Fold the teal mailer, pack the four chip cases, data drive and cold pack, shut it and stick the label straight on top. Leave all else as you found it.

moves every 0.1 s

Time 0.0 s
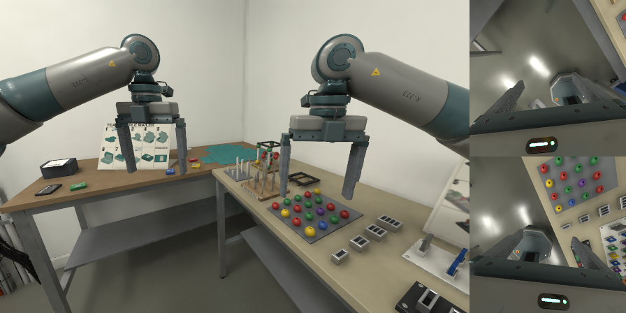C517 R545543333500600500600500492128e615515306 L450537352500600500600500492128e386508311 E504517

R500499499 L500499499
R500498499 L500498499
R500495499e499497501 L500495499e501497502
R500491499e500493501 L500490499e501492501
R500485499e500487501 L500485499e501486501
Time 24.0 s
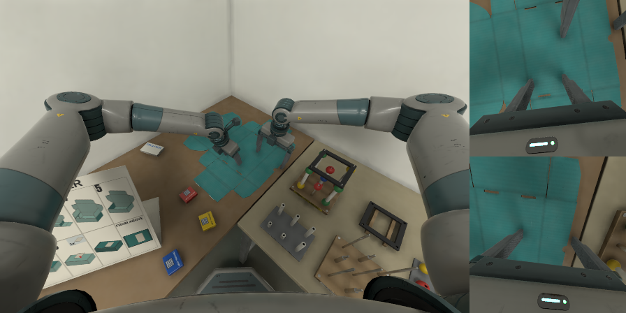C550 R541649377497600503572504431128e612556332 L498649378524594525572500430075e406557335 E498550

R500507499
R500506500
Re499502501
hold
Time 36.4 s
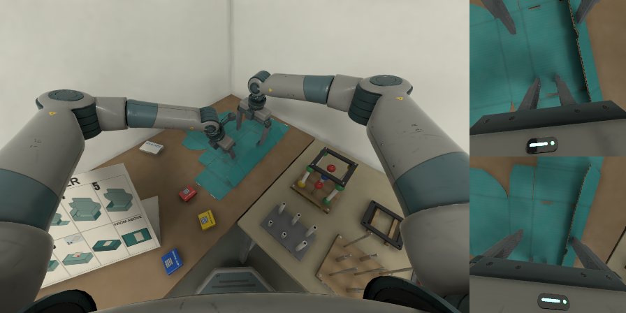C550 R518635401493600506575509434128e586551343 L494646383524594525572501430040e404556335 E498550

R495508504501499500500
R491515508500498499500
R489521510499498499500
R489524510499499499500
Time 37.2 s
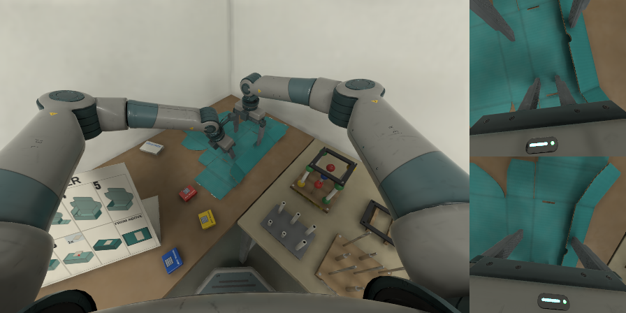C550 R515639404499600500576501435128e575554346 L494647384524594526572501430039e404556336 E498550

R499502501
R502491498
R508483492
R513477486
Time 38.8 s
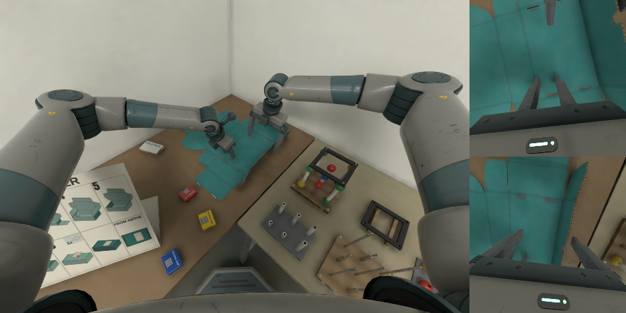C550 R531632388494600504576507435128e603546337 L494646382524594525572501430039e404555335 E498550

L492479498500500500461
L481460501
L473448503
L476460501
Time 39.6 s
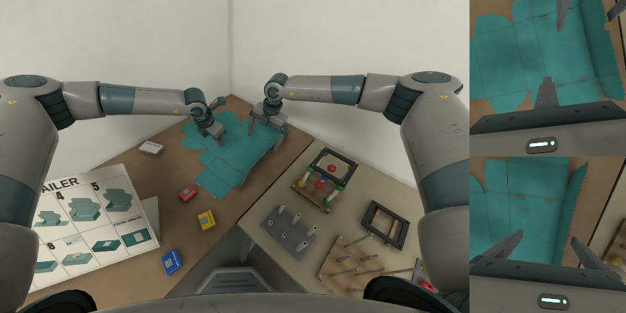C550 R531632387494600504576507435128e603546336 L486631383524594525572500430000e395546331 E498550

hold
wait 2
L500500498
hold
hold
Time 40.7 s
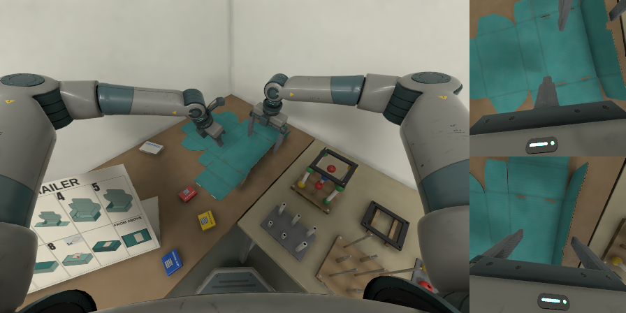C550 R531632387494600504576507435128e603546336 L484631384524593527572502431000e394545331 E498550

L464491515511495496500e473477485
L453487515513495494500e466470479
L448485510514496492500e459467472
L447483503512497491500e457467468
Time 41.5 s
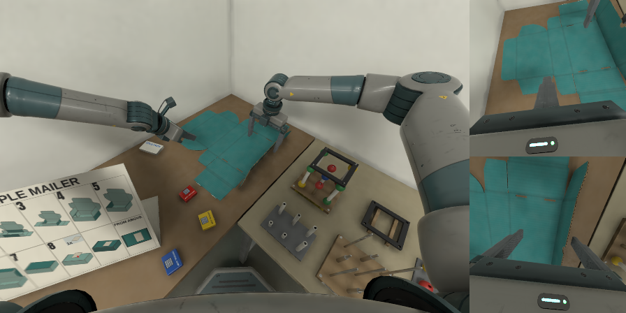C550 R531632388494600504576507435128e604546337 L455622385538578550577502437000e369526312 E498550

L488494488501501495500
hold
hold
hold
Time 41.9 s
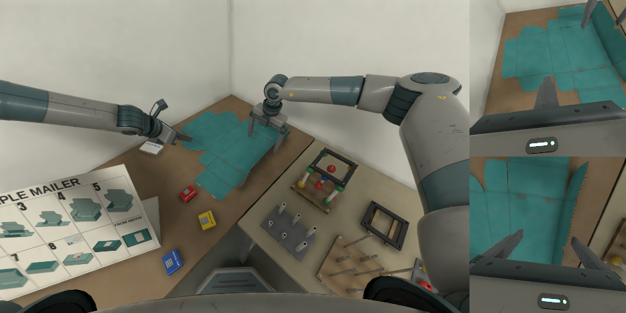C550 R531633388494600504576507435128e603547337 L453622383541576550577500436000e366525308 E498550

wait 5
L501500499
hold
hold
L501499498
hold
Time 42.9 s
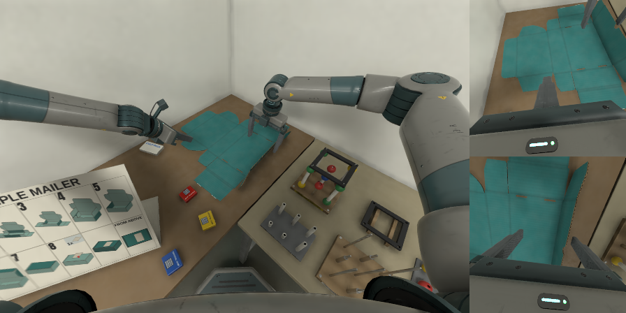C550 R531633388494600504576507435128e603547337 L453622383541577550577500436000e366525308 E498550

R500499498500500500482
R498501491501500501500
R495504482503500503472
R494506474504500504500
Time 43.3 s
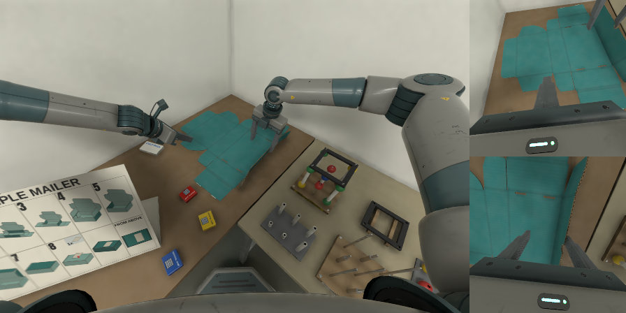C550 R530634384493600506576509436091e605547336 L453622383541577550577500436000e366525308 E498550

R492507471504499505481e516504492
R492507470504499505500
R490507471504499506482
R491509470504500506500
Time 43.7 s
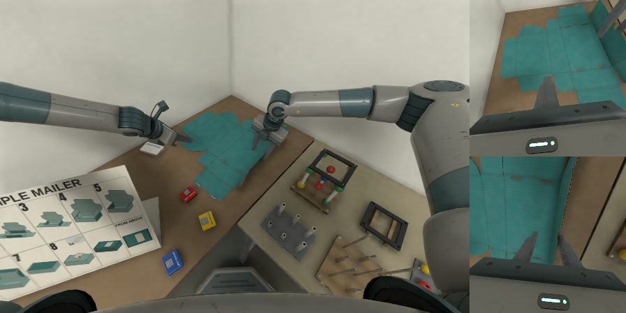C550 R527637375487599511576517437054e611549333 L453623383541577549577500436000e366526308 E498550

R490508470504500506481
R490508469504500505500
R490507470504499505500
R492506477503500504500
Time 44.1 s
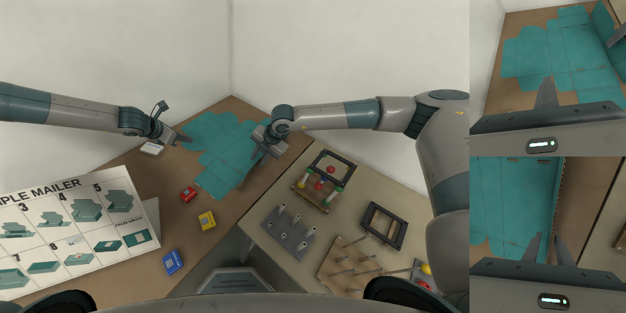C550 R524640366482597515575524438035e615553330 L453623383541577550577500436000e365526308 E498550

R496503487
hold
R500499499500500500464
hold
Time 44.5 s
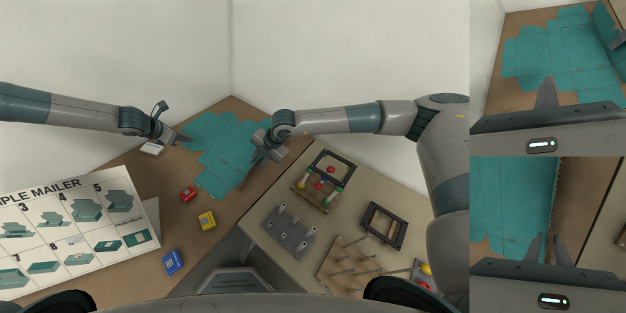C550 R523641363480596517574526438015e616554329 L453623383541577550577500436000e366526308 E498550

hold
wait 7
R501500498
hold
hold
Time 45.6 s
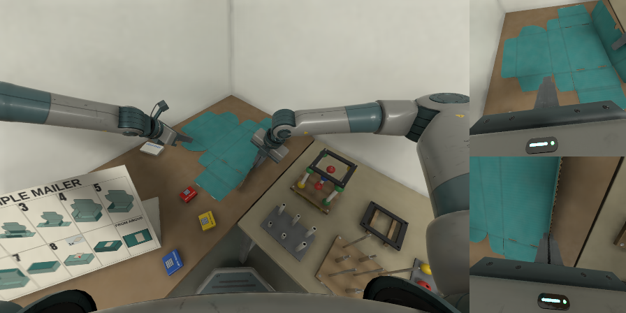C550 R523641363480596517574527438002e616554329 L453623383541577550577500436000e366526308 E498550

R502494499497500501500
R502487501494500502500
R503480503491500503500
R503476504490500504500
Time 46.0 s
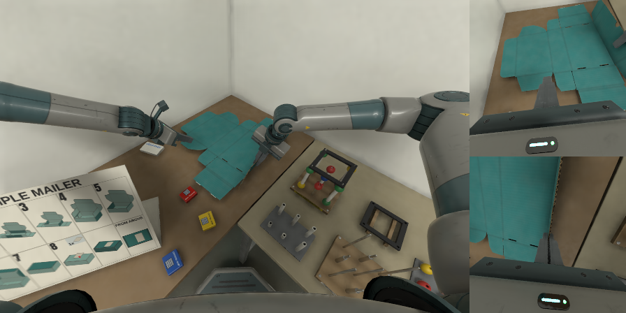C550 R524638363478597512574524437002e617553329 L453623383541577550577500436000e366526309 E498550

R503475505489500504500e499487501
R502474506489500504500
R502474507489500503500
R502475507489501503500
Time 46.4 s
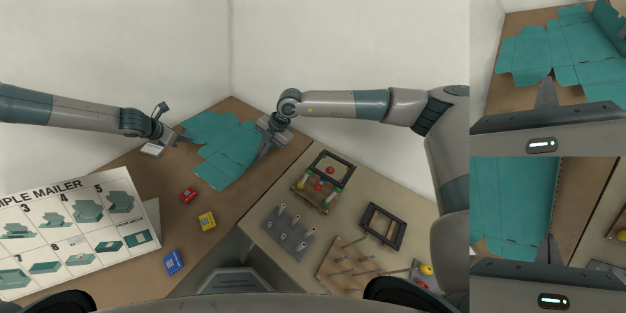C550 R524631366474597499573519435002e617550329 L453625383541577550577500436000e365527309 E498550

R502476507490501504500
R502480506491501504500
R501487503494500503500
hold
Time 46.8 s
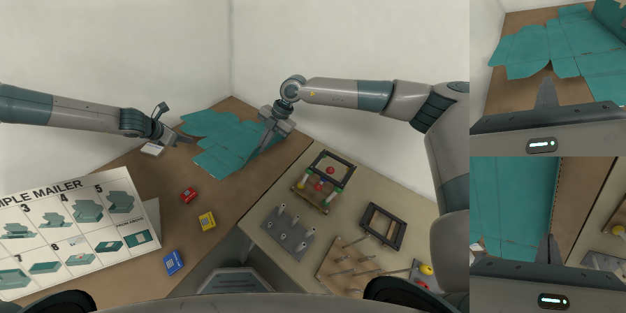C550 R525624368470595490572516433002e617548330 L453625383541577550577500436000e365527309 E498550

R500497499
R500498499499500500500
hold
hold
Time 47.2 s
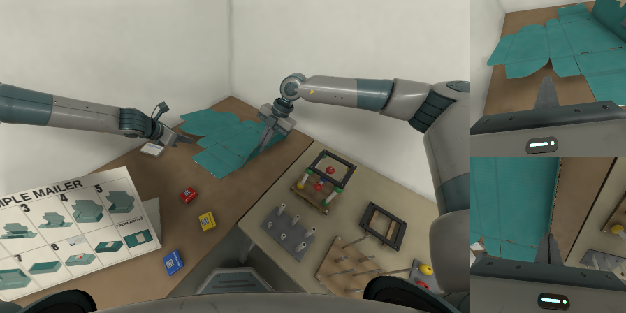C550 R525623368470595488572515432002e616548330 L453624383541577550577500436000e365527309 E498550

L506508506e504515507
L512516513501500499500e506531511
L517524518e509542515
L518525519
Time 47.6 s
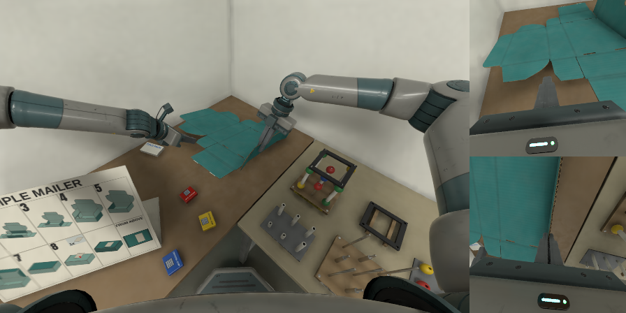C550 R525622368470595488572514432002e616548330 L456628386541576550577500436000e367534311 E498550

R500499499 L517525519502500499500
L517525519
L517525518502500499500
L517524518
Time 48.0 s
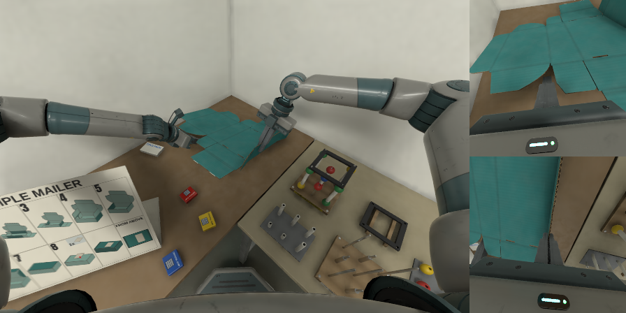C550 R525623368470595488572514432002e616548330 L462637393542575551577500436000e372544317 E498550

L512517512501500499500
hold
hold
hold
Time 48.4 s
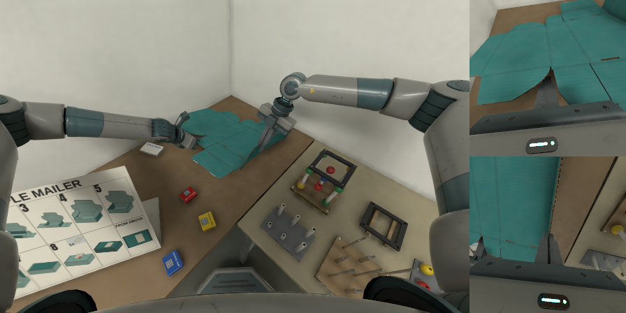C550 R525623368470595488572514432002e616548330 L465642397543575551577500436000e375548319 E498550

L500499498
hold
R500500498
R499506496503500499500
R498514493506500498500
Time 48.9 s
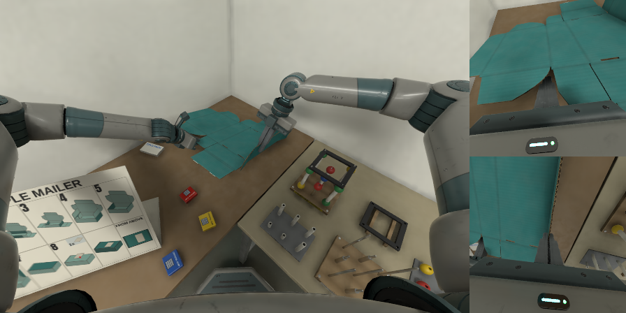C550 R525623368470595489572515432002e616548330 L465642397543574551577500436000e375548319 E498550

R498520490509500497500 L502499497
R498522489510500497500 L505499495
R498523490511499496500e500504500 L508498494
R498523491511499496500 L509498493
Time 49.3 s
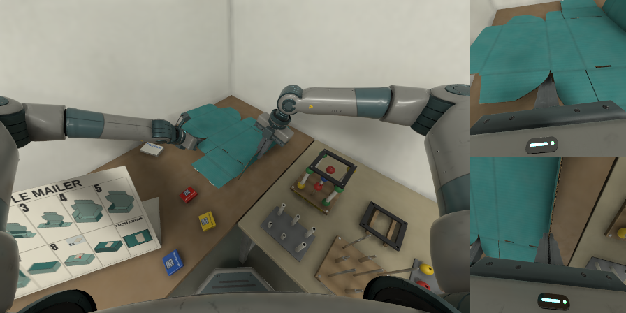C550 R524631365474597501572520433002e617549329 L466642396543575551577500436000e375549319 E498550

R497521493510498497500 L509498493
R497518494509498498500 L509499492
R497516495508498498500 L510499492
R497514495508498499540 L510499492
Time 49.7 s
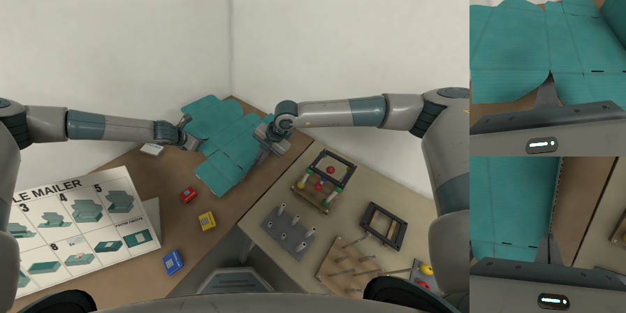C550 R524637364479597510573523435002e617552329 L468642394543575551577500436000e376551319 E498550

R496510496506498500540 L509499494
R497504498503498500537 L506499496
R500501499501499500500
R500500500500499500513
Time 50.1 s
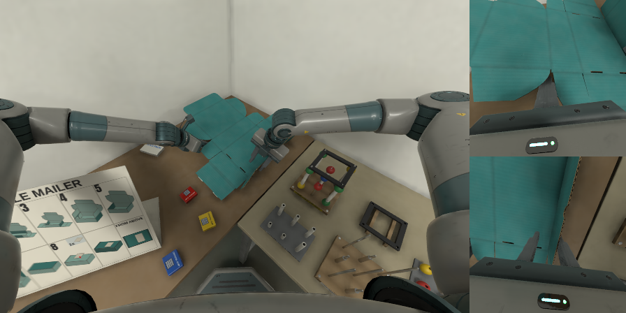C550 R523641363480597516574526438044e616553329 L470642392543574551577500436000e376551320 E498550

R499503500497499496500 L502499497
R498508502492499490513 L503499496
R496511503489500485500 L504499496
R495513503487500483500 L504498496
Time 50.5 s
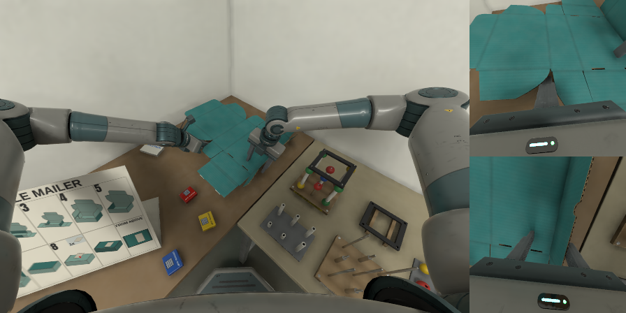C550 R523642363486598511576518437070e609553334 L471642392543575551577500436000e376552320 E498550

R495513502491500487500 L505498496
R497513500495500493500 L506498495
R499515499 L507498494
R500517499 L509497494
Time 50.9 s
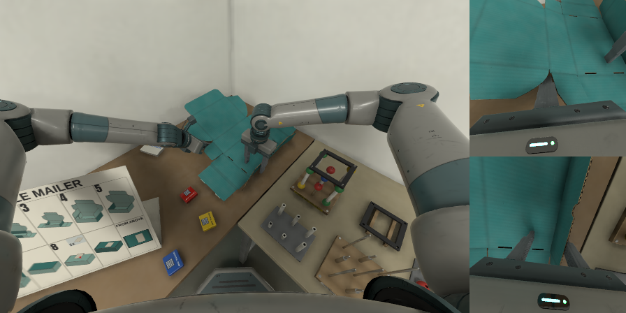C550 R522647365499600501577501436070e600553338 L472642391542575551577500436000e377553320 E498550

R500516499 L508497495
R501513498
hold
hold
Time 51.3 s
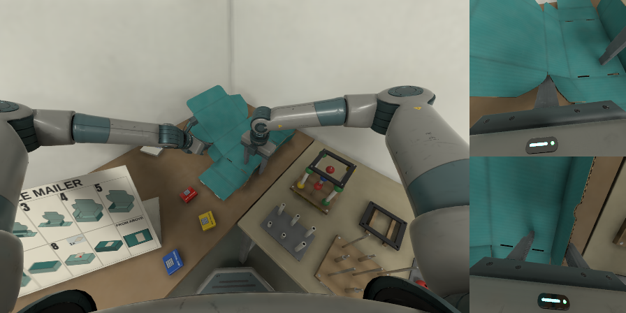C550 R521649365498600502577503436070e599555338 L473642390542575551577500436000e377553321 E498550

hold
R501510498497500497500
R501511497 L501498500
R501512497496500496500e485504505 L502503501501502499500
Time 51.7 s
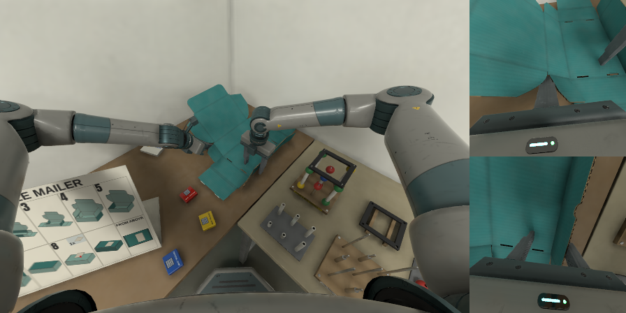C550 R521649366498600502577502436070e599555339 L474642390543575551577500436000e377553321 E498550

R501514497496499496500 L503507501502504499500
R502513497496499496500 L507504503503504498500
L510497505504503497500
L515492505504501496500
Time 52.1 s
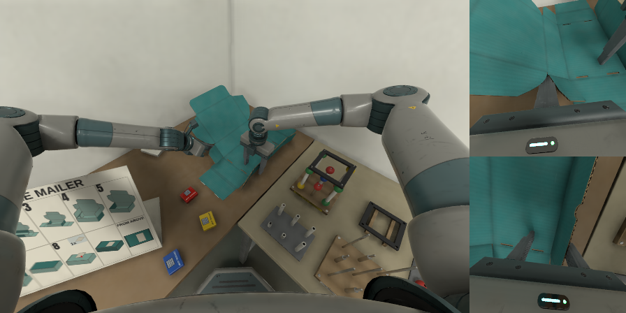C550 R522650366500600501576500435070e598555339 L475644391546572552575501433000e377557321 E498550

L517489504504501496500
L518487501505501496500
L518486498505501496500
L517484494504501496500
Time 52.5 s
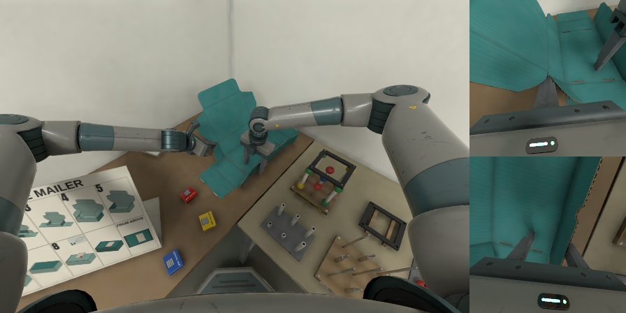C550 R522650366500600501576500435070e597555339 L479641392549567555574501433000e377561319 E498550

L516484492503500496500
L512487494
L508491497501500498500
hold
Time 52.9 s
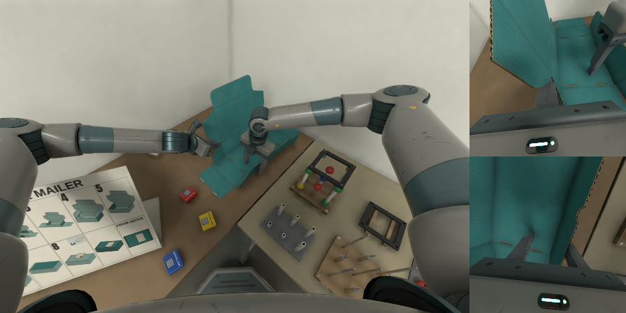C550 R522650366500600501576500435070e597555339 L482637390550565557575501433000e376563319 E498550

hold
hold
L505495495497505498500
L508492490495508497500
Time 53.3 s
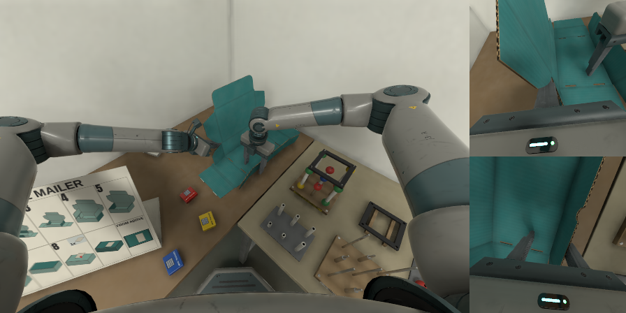C550 R522650366500600501576500435070e597555339 L483637389552565555573499431000e376562319 E498550

L510492488493508495500
L510494489494505494500
R500512494 L509501494494502494500
L509506499495501494500
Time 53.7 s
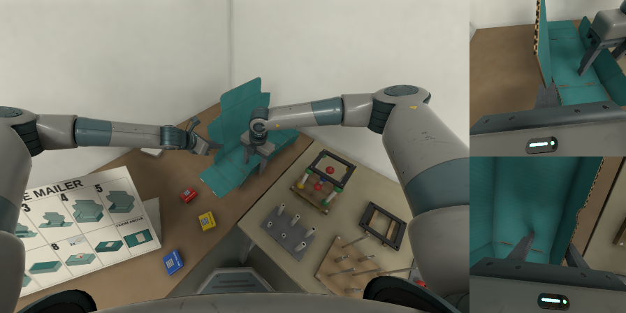C550 R522650366500600501576501435070e598555339 L486637386559566547569490428000e377557320 E498550

L512497502496501495500
L515488504497501496500
L518487501497500497500
L518489498498500497500
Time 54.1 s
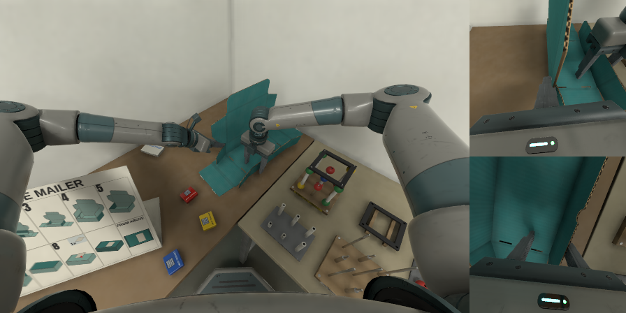C550 R522650367501600501576501435069e598555339 L488635387561566545569485429000e379554322 E498550

L515493495
hold
hold
hold
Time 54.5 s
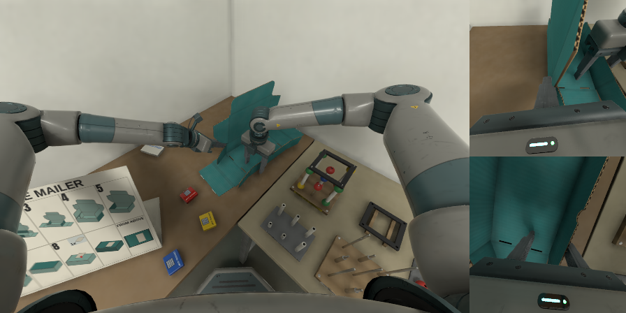C550 R522650367500600502576501434069e598554339 L489635387560566545569485429000e379555322 E498550

L503501501
L496505504500503498500
L495509505504507501500
L497508504508511505500
